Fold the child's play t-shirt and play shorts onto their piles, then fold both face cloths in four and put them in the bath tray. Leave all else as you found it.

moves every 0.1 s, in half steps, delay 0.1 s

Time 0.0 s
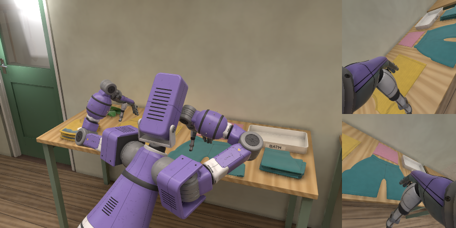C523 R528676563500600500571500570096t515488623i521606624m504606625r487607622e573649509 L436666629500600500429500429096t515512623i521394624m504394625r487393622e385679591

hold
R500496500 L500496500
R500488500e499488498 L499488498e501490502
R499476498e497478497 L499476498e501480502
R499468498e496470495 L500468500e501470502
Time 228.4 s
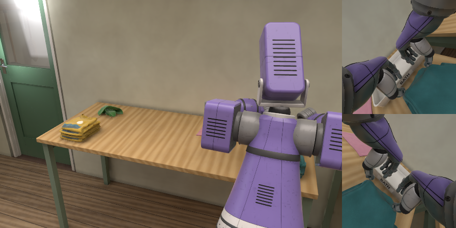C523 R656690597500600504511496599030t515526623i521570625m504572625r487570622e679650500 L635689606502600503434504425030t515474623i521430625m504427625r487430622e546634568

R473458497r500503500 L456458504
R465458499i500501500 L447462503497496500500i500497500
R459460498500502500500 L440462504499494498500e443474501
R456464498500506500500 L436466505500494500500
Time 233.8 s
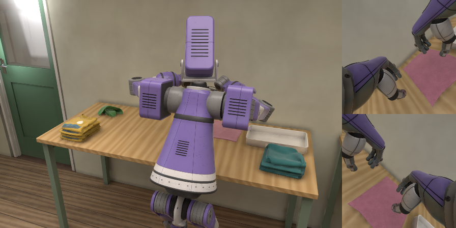C523 R569672672501600504518496598036t515521624i521572626m504573626r487573622e610644588 L536672685502600502444503417036t515478624i521428625m504427626r487427622e450624639

R499540498e483572502 L502540499e504580502
R500550500e481584503 L498550501e503592500
R500554500e480586501 L498552501500500500500e503594497
R500544500e484572503 L500544500e504582499
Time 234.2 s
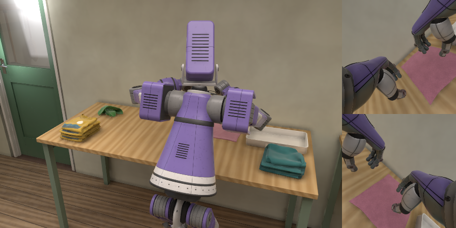C523 R569680672500600503518497598036t515521624i521572626m504573626r487573622e607657588 L536680685501600501444502417036t515478624i521428625m504427626r487427622e451639639

R500540500e485564505 L502540499e506572500
R500536500e485560505 L500538500e506568500
R500536500e485558505 L500538500e506566498
R498534501e484556503 L500534500e507564499
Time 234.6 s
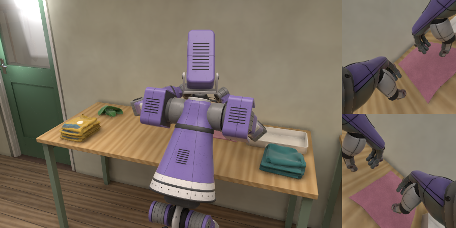C523 R569690672500600503518497598036t515521624i521572626m504573626r487573622e603673589 L536690684501600501444502417036t515478624i521428625m504427626r487427622e452657638

R500534500e481558503 L500534500502500499500e509566498
R501526502502500499500e481554506 L501524502e511564498
Re478540505 Le514552498
hold
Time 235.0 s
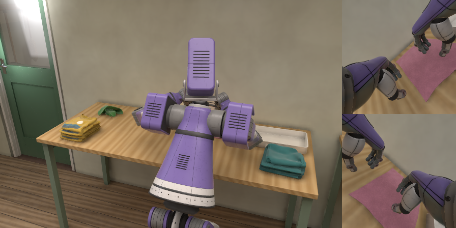C523 R569697672500600503518497598036t515521624i521572626m504573626r487573622e599685590 L536697685502600502444503417036t515478624i521428625m504427626r487427622e454671638

L500498500501500502500
R502502499
hold
hold
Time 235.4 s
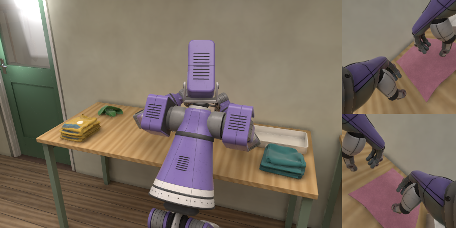C523 R569696672501600504518496598036t515521624i521572626m504573626r487573622e598687590 L536697685502600503444503417036t515478624i521428625m504427626r487427622e455674638

Re515490503 L500502500
Re541468504
R498500501e554450504
Re554442504
